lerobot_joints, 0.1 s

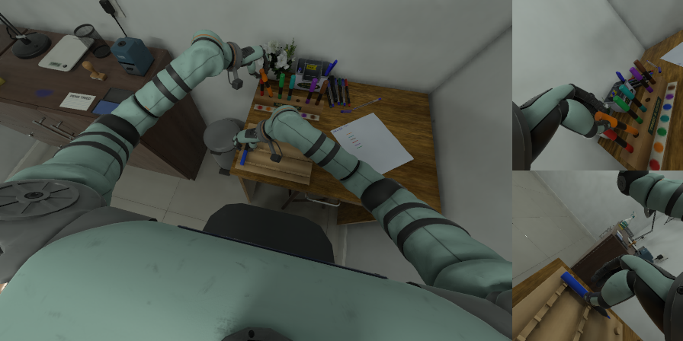R joints 47 12 -52 92 76 -71 -5, 385 131 51, 0 15 -99, 2 99 15, 21, tips 13 23 105, 18 57 105, 3 57 105. L joints 47 43 -32 99 64 -55 26, 602 116 174, 29 -26 -92, -75 54 -38, 11, tips 13 -26 104, 20 -49 105, 5 -50 105. Torso joints 230. Base. Camera 126 16 577, 33 11 -94, 22 -97 -3
{"right_j1.pos": 46.8, "right_j2.pos": 11.8, "right_j3.pos": -51.7, "right_j4.pos": 92.2, "right_j5.pos": 75.6, "right_j6.pos": -71.4, "right_j7.pos": -4.8, "right_grip.pos": 26, "right_thumb_x.pos": 12.9, "right_thumb_y.pos": 23.2, "right_thumb_z.pos": 104.6, "right_index_x.pos": 17.7, "right_index_y.pos": 56.8, "right_index_z.pos": 105.4, "right_middle_x.pos": 3.3, "right_middle_y.pos": 56.7, "right_middle_z.pos": 105.4, "left_j1.pos": 46.8, "left_j2.pos": 42.7, "left_j3.pos": -31.8, "left_j4.pos": 98.6, "left_j5.pos": 64.0, "left_j6.pos": -54.6, "left_j7.pos": 25.8, "left_grip.pos": 14, "left_thumb_x.pos": 13.3, "left_thumb_y.pos": -25.9, "left_thumb_z.pos": 104.1, "left_index_x.pos": 20.4, "left_index_y.pos": -49.0, "left_index_z.pos": 105.0, "left_middle_x.pos": 5.4, "left_middle_y.pos": -50.0, "left_middle_z.pos": 105.4, "t1.pos": 230.2, "forward.pos": 0.0, "left.pos": 0.0, "turn_left.pos": 0.0}

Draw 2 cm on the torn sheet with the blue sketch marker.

{"right_j1.pos": 46.1, "right_j2.pos": 11.4, "right_j3.pos": -52.1, "right_j4.pos": 90.9, "right_j5.pos": 75.0, "right_j6.pos": -70.2, "right_j7.pos": -6.5, "right_grip.pos": 21, "right_thumb_x.pos": 12.9, "right_thumb_y.pos": 27.2, "right_thumb_z.pos": 103.7, "right_index_x.pos": 17.8, "right_index_y.pos": 54.8, "right_index_z.pos": 105.5, "right_middle_x.pos": 3.3, "right_middle_y.pos": 54.7, "right_middle_z.pos": 104.4, "left_j1.pos": 45.7, "left_j2.pos": 42.2, "left_j3.pos": -31.7, "left_j4.pos": 99.3, "left_j5.pos": 61.0, "left_j6.pos": -54.1, "left_j7.pos": 26.1, "left_grip.pos": 0, "left_thumb_x.pos": 13.5, "left_thumb_y.pos": -29.6, "left_thumb_z.pos": 103.3, "left_index_x.pos": 19.5, "left_index_y.pos": -46.5, "left_index_z.pos": 104.3, "left_middle_x.pos": 5.4, "left_middle_y.pos": -48.7, "left_middle_z.pos": 105.0, "t1.pos": 230.2, "forward.pos": -0.2, "left.pos": 0.2, "turn_left.pos": 0.0}
